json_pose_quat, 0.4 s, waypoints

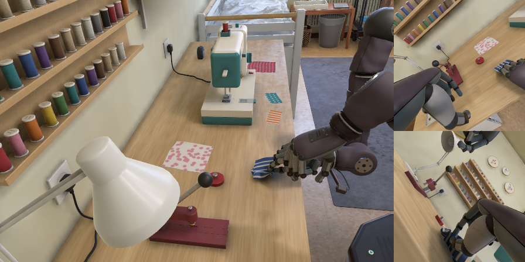R 641 82 39, 83 -17 -54, 56 30 77, 0, tips 15 26 140, 17 41 141, 7 38 65, -9 37 57, -23 35 52. L 568 259 166, 0 0 -100, -100 0 0, 20, tips 15 -16 140, 15 -67 140, 6 -35 80, -9 -32 70, -22 -32 62. Camera 677 841 674, 20 -81 -55, -98 -19 -8
{"right": {"position": [0.641, 0.082, 0.039], "rotation": [0.428, 0.547, 0.684, 0.220], "gripper": 0.000, "thumb": [0.015, 0.026, 0.140], "index": [0.017, 0.041, 0.141], "middle": [0.007, 0.038, 0.065], "ring": [-0.009, 0.037, 0.057], "little": [-0.023, 0.035, 0.052]}, "left": {"position": [0.568, 0.259, 0.166], "rotation": [0.001, 0.706, -0.708, 0.003], "gripper": 0.020, "thumb": [0.015, -0.016, 0.140], "index": [0.015, -0.067, 0.140], "middle": [0.006, -0.035, 0.080], "ring": [-0.009, -0.032, 0.070], "little": [-0.022, -0.032, 0.062]}}

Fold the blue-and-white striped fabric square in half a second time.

{"right": {"position": [0.645, 0.081, 0.044], "rotation": [0.405, 0.564, 0.687, 0.216], "thumb": [0.016, 0.036, 0.138], "index": [0.018, 0.032, 0.136]}, "left": {"position": [0.568, 0.259, 0.165], "rotation": [0.001, 0.706, -0.709, 0.002], "ring": [-0.009, -0.033, 0.070]}}
